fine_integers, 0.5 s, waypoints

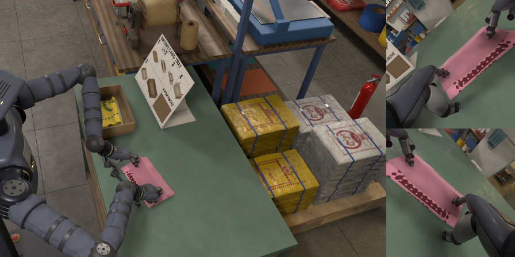R 523 -146 858, 1 2 -100, 93 37 2, 79, tips 15 16 125, 21 109 123, 4 112 124, -10 40 66, -22 39 59. L 476 42 860, 3 -1 -100, -100 -10 -3, 78, tips 15 -17 124, 21 -109 123, 4 -111 124, -10 -40 66, -21 -39 60. Base. Camera 245 -1033 2270, 31 62 -72, 93 -34 11
52295,-14613,85773,-17616,-25963,-346,7866,1500,1640,12509,2148,10853,12314,409,11159,12447,-967,4050,6579,-2156,3895,5921,47564,4205,85955,-23175,21050,-445,7834,1502,-1659,12433,2113,-10873,12303,441,-11112,12446,-1001,-4016,6603,-2143,-3882,5969,0,0,0

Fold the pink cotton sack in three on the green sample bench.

52324,-14620,87749,-17607,-25977,-368,7871,1500,1621,12509,2149,11049,12278,416,11186,12430,-968,4052,6594,-2137,3896,5924,47584,4175,87907,-23159,21051,-457,7926,1478,-1627,12434,2113,-11072,12271,438,-11117,12448,-1005,-4006,6602,-2067,-3885,5909,0,-2,-3
